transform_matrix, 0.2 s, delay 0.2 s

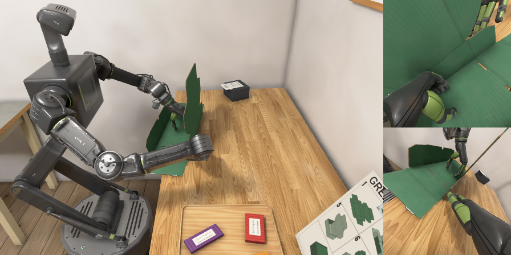R 555 -225 820, 0 0 -100, -2 100 0, 28, tips 56 104 74, 27 144 97, 4 150 106, -18 145 98, -40 123 85. L 475 67 824, 0 1 -100, -99 15 0, 47, tips 15 -16 124, 21 -78 126, 4 -77 126, -13 -78 122, -28 -80 109. Base. Camera 582 -1027 1543, -5 84 -55, 100 3 -5
right matrix: -1.000 -0.021 0.000 0.555 -0.021 1.000 0.004 -0.225 0.000 0.004 -1.000 0.820; gripper: 0.028; thumb: 0.056 0.104 0.074; index: 0.027 0.144 0.097; middle: 0.004 0.150 0.106; ring: -0.018 0.145 0.098; little: -0.040 0.123 0.085
left matrix: -0.153 -0.988 0.000 0.475 -0.988 0.153 0.006 0.067 -0.006 0.001 -1.000 0.824; gripper: 0.047; thumb: 0.015 -0.016 0.124; index: 0.021 -0.078 0.126; middle: 0.004 -0.077 0.126; ring: -0.013 -0.078 0.122; little: -0.028 -0.080 0.109
base: 0.000 0.000 0.000

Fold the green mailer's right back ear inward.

right matrix: -1.000 -0.021 0.000 0.555 -0.021 1.000 0.005 -0.225 0.000 0.005 -1.000 0.820; index: 0.027 0.143 0.097; middle: 0.004 0.153 0.102
left matrix: -0.153 -0.988 0.001 0.475 -0.988 0.153 0.006 0.067 -0.006 0.000 -1.000 0.815
